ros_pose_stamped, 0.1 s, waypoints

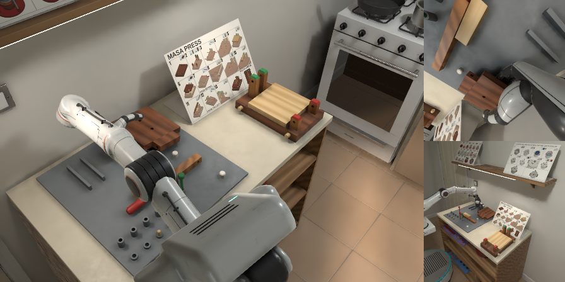R 786 -234 95, 7 -95 -30, -2 30 -95, 91, tips 21 16 176, 30 128 178, 6 129 177, -18 125 172, -40 132 153. Base. Camera -141 305 1070, 50 -50 -71, -70 -71 1
pose: {position: {x: 0.7860, y: -0.2336, z: 0.0946}, orientation: {x: -0.029, y: 0.807, z: -0.589, w: 0.021}}
gripper: {position: 0.0909}
thumb: {thumb_x: 0.0215, thumb_y: 0.0164, thumb_z: 0.1763}
index: {index_x: 0.0295, index_y: 0.1279, index_z: 0.1779}
middle: {middle_x: 0.0056, middle_y: 0.1294, middle_z: 0.1773}
ring: {ring_x: -0.0181, ring_y: 0.1248, ring_z: 0.1724}
little: {little_x: -0.0396, little_y: 0.1324, little_z: 0.1530}
base: {forward: 0.0000, left: 0.0000, turn_left: 0.000}

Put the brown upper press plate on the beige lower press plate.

pose: {position: {x: 0.7860, y: -0.2364, z: 0.0946}, orientation: {x: -0.030, y: 0.824, z: -0.566, w: 0.020}}
gripper: {position: 0.0870}
thumb: {thumb_x: 0.0215, thumb_y: 0.0208, thumb_z: 0.1763}
index: {index_x: 0.0295, index_y: 0.1275, index_z: 0.1779}
middle: {middle_x: 0.0057, middle_y: 0.1292, middle_z: 0.1772}
ring: {ring_x: -0.0180, ring_y: 0.1244, ring_z: 0.1724}
little: {little_x: -0.0396, little_y: 0.1343, little_z: 0.1520}
base: {forward: 0.0004, left: 0.0001, turn_left: 0.000}
